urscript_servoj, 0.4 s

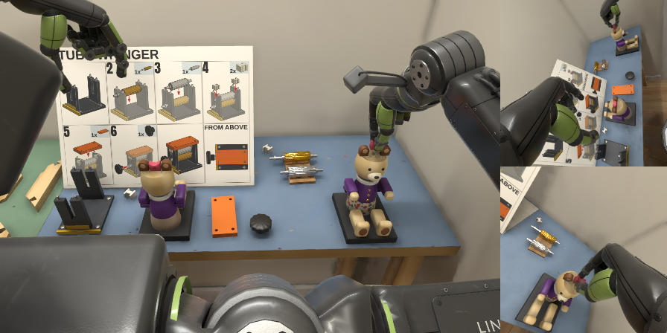R joints 132 91 -107 111 83 -78 20, 421 -451 177, 5 -4 -100, 100 -1 5, 0, tips 16 35 124, 16 56 126, 7 45 63, -10 43 56, -22 42 51. L joints 136 31 -94 100 121 -66 18, 389 1 321, 0 0 -100, -57 82 0, 43, tips 15 -7 124, 15 -86 125, 6 -43 74, -10 -41 65, -21 -39 60. Torso joints 283. Camera -109 -205 546, 78 -3 -62, -4 -100 0
servoj([2.3122, 1.5939, -1.8602, 1.9409, 1.4458, -1.3569, 0.3515]) # right
rq_move(255) # right
set_thumb([0.016, 0.035, 0.124]) # right
set_index([0.016, 0.056, 0.126]) # right
set_middle([0.007, 0.045, 0.063]) # right
set_ring([-0.010, 0.043, 0.056]) # right
set_little([-0.022, 0.042, 0.051]) # right
servoj([2.3710, 0.5354, -1.6492, 1.7391, 2.1182, -1.1505, 0.3142]) # left
rq_move(142) # left
set_thumb([0.015, -0.007, 0.124]) # left
set_index([0.015, -0.086, 0.125]) # left
set_middle([0.006, -0.043, 0.074]) # left
set_ring([-0.010, -0.041, 0.065]) # left
set_little([-0.021, -0.039, 0.060]) # left
set_torso([0.283])

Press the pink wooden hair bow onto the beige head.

servoj([2.3042, 1.5998, -1.8642, 1.9465, 1.4400, -1.3463, 0.3525]) # right
set_thumb([0.017, 0.049, 0.119]) # right
set_index([0.018, 0.042, 0.121]) # right
set_ring([-0.010, 0.042, 0.056]) # right
set_little([-0.021, 0.041, 0.052]) # right
rq_move(141) # left
set_index([0.015, -0.087, 0.125]) # left
set_middle([0.006, -0.044, 0.074]) # left
set_little([-0.021, -0.039, 0.059]) # left
